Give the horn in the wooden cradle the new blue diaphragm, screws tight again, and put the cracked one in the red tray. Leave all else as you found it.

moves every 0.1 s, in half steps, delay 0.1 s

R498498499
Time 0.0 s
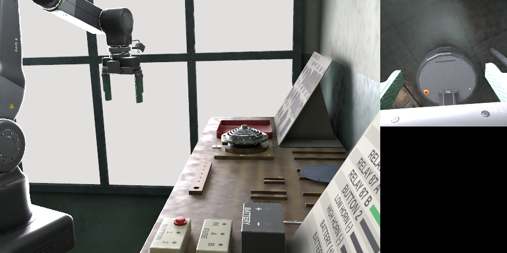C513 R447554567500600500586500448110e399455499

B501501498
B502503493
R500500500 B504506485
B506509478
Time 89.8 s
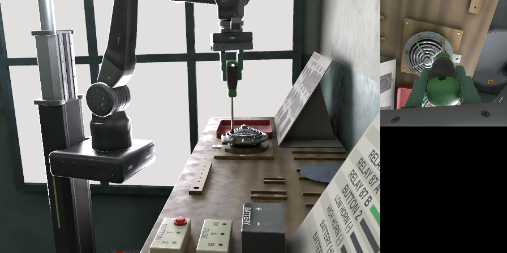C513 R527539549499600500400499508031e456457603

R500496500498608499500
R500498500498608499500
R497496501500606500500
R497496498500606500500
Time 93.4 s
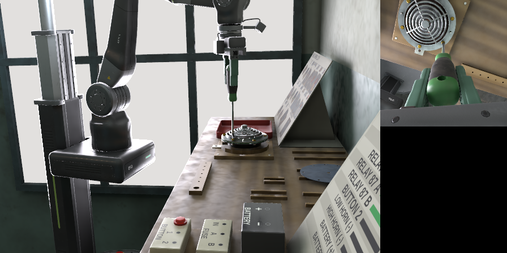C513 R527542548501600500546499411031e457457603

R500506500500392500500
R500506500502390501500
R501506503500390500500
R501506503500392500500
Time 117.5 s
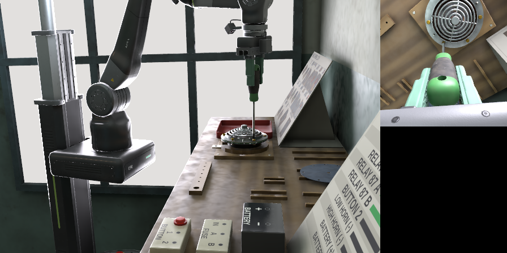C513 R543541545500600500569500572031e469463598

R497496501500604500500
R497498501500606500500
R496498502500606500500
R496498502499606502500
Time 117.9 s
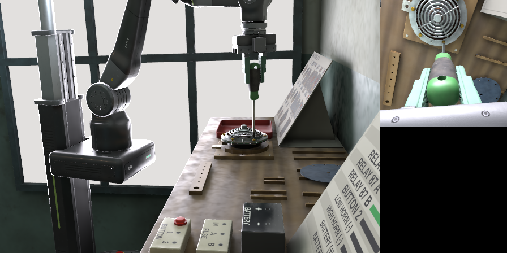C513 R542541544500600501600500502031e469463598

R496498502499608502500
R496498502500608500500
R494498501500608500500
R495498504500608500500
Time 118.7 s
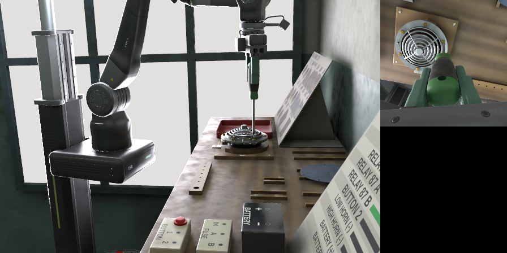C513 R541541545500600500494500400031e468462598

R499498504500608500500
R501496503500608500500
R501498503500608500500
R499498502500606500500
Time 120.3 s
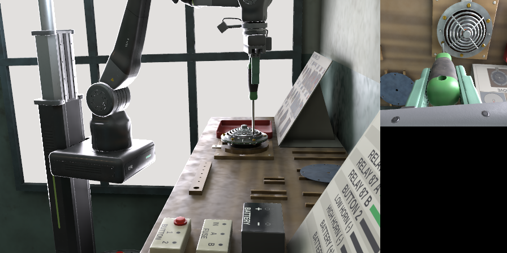C513 R543541545500600500516500599031e469463598

R499512502500458500500
R498506503500414500500
R498508503500394500500
R498508503500390500500
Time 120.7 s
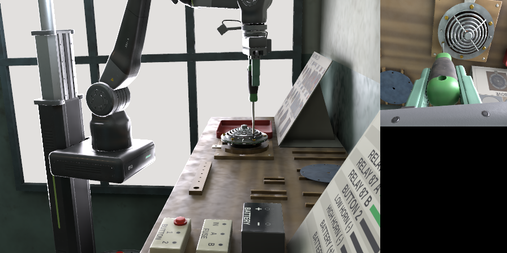C513 R543542545500600500477500597031e469463598

R498508503500390500500
R498508503500390500500
R496508502502390501500
R496508502502398501500
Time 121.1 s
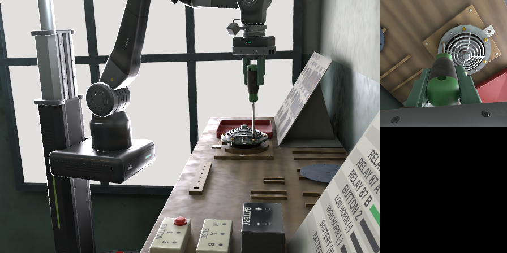C513 R542542546500600499412500548031e469463599

R496508502502436501500
hold
hold
hold
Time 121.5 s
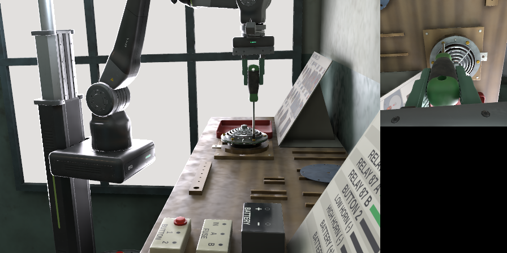C513 R542542546500600499401500512031e469462599

R496506502502452501500
R496506502502406501500
R494506501502392501500
R494506501502392501500
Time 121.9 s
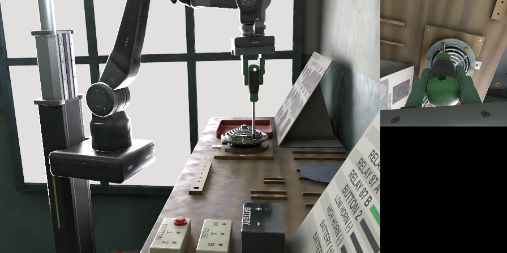C513 R542542546500600499405500468031e468462599

R494506501502390501500
R496506499501390503500
R497506501501390503500
R498506499501390503500
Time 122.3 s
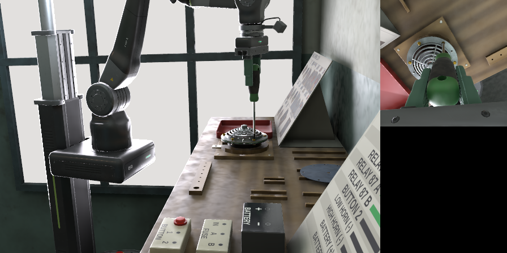C513 R542542545501600499459500409031e468462598

R498506499501390503500
R498506499501392503500
R497506501499392502500
R497506501499390502500
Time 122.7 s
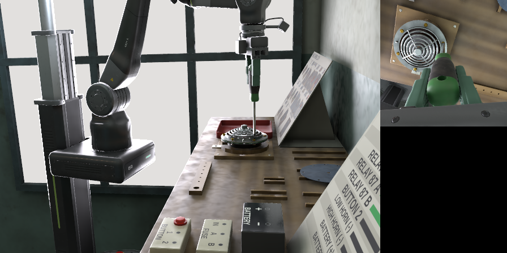C513 R542542545501600500539500408031e469462598

R498506499499390502500
R500506500499390502500
R500506500499390502500
R500506500499390502500
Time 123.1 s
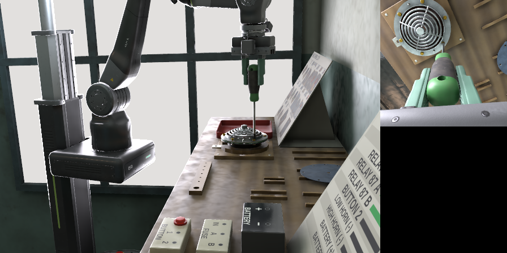C513 R542542545501600500594499467031e469463598

R500506500499390502500
R500506500499390502500
R499506502497390501500
R499506504498398499500
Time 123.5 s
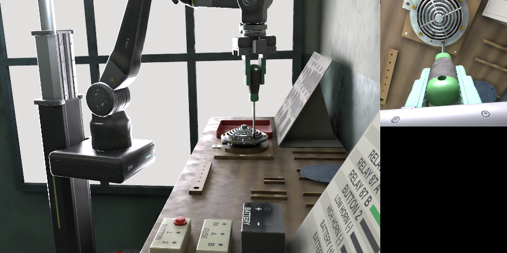C513 R543542545500600501588499548031e470463598

R499506502497436501500
hold
R498506499500496500500
hold
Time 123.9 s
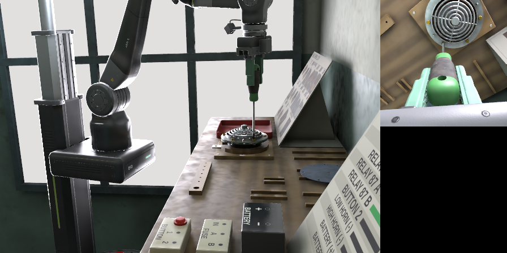C513 R543542545500600501564500577031e470463598

hold
R499498502
R499490502497506501500
R497488501498544499500
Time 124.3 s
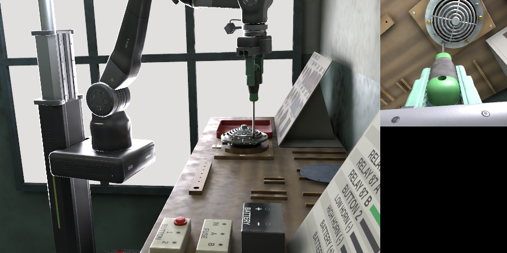C513 R543542545500600500566500576031e470463598

R496490499500586500500
R494494498500604500500
R496498499500608500500
R496496502500608500500
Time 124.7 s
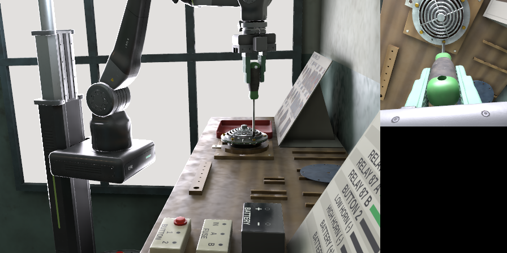C513 R542541544500600500599500512031e469463598

R496496502500606500500
R496496502500606500500
R496496502500608500500
R496496502500608500500
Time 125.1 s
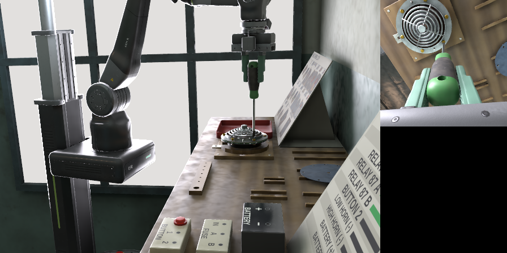C513 R542540545500600500576500435031e469462598

R495496504500608500500
R495498504500608500500
R497498505500606500500
R498496503500606500500
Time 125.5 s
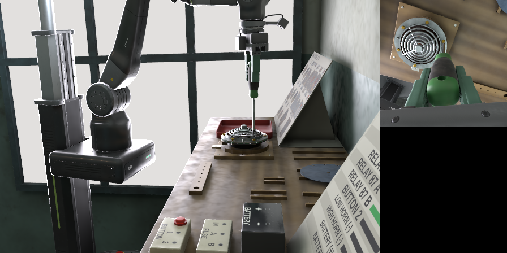C513 R541540545500600500504500400031e468462599

R498496503500608500500
R498496503500608500500
R501496503500608500500
R501496503500608500500
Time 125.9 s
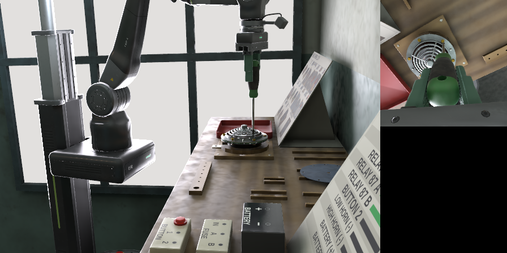C513 R542539546499600500429499430031e468462599

R499498504500608500500
R501496503498608499500
R502496501498606499500
R502496501501606498500
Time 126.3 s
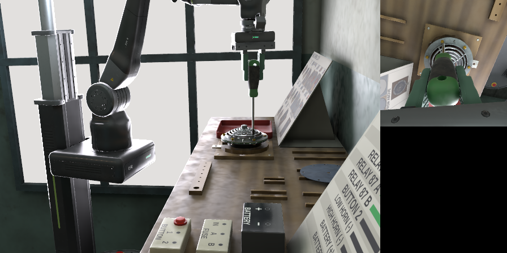C513 R542539546499600500400499505031e468462599

R502496501501608498500
R500496500500608500500
R498496499500608500500
R497496498500608500500
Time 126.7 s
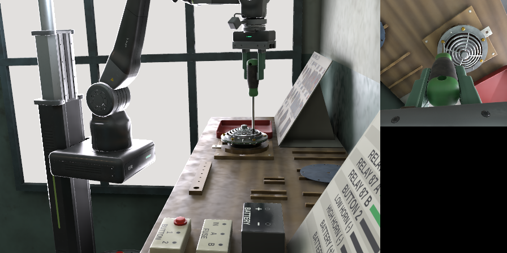C513 R542539545500600501436499577031e469462599

R496496499500608500500
R496498499498608499500
R496498502497600501500
R498496503500560500500
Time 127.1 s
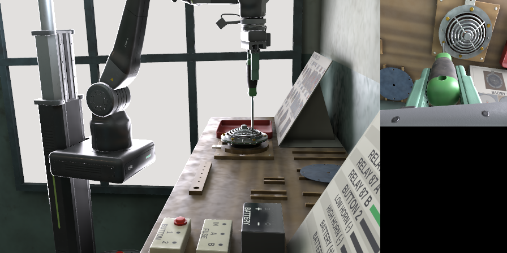C513 R542538545500600500511500599031e468462599

R499496502500520500500
R497498501
R499500502500500500500
R499500502
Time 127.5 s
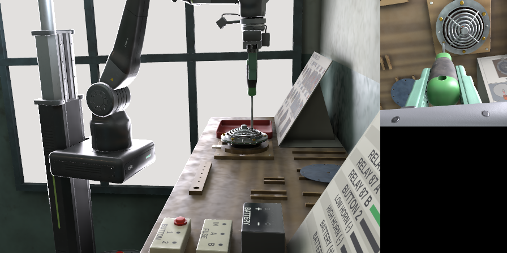C513 R542538545500600500520500598031e468462599

R503510499
R506520499
R504522501
R502516501500492500500
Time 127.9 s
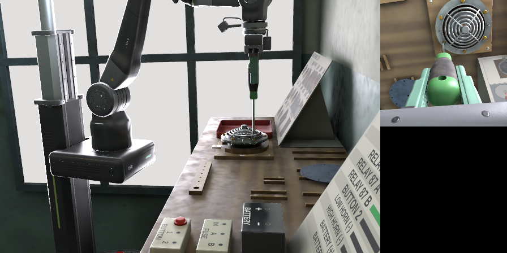C513 R543542545500600500520500598031e470463598

R499508502500454500500
R498506503500414500500
R498506503500396500500
R495506504500392500500
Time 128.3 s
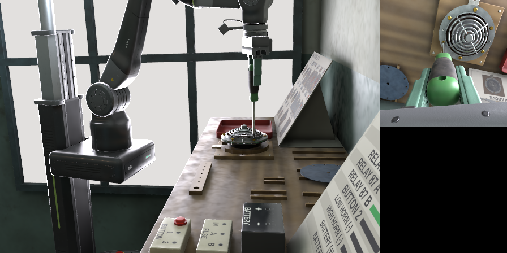C513 R543542545500600500467500594031e470463598

R495506504500390500500
R496506502500390500500
R496506502500392500500
R496506502500392500500
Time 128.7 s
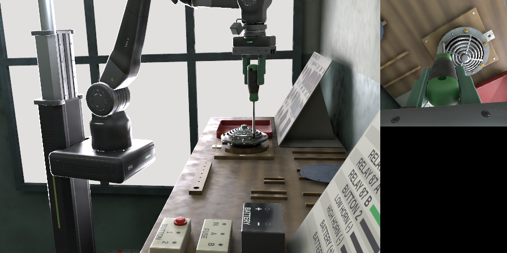C513 R543542546500600500408500539031e469463598

R494506501500390500500
R494506501500390500500
R496506499502392501500
R496506499502392501500
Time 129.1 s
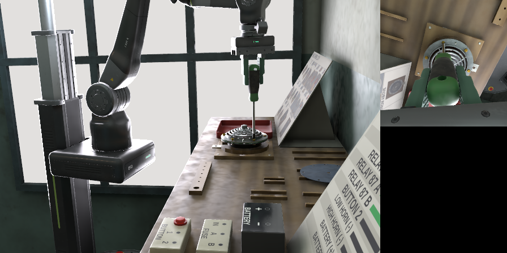C513 R542542546500600500409500458031e469462599

R496506499500392500500
R496506499500392500500
R498506499499390502500
R498506499499390502500
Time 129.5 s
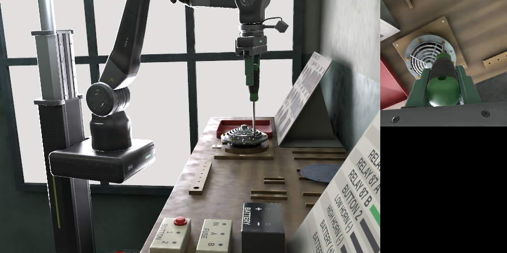C513 R542542545500600500469500405031e469462598

R498506499500392500500
R498506499500392500500
R498506499499390502500
R500506500499390502500
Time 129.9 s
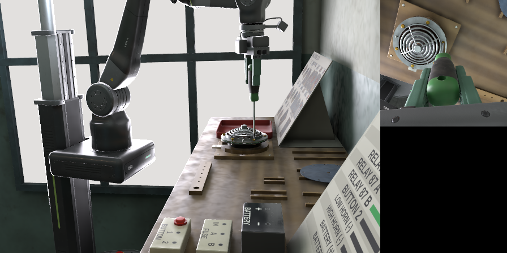C513 R542542545501600500549500413031e469462598

R500508500500392500500
R500508500500392500500
R500508500500390500500
R502508501499390502500
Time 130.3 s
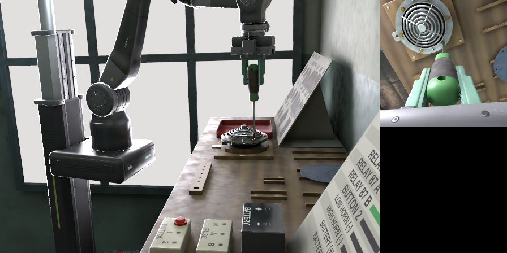C513 R542542545501600500597499478031e469463598

R502506501499392502500
R501506503500392500500
R501506503500390500500
R501504503500398500500
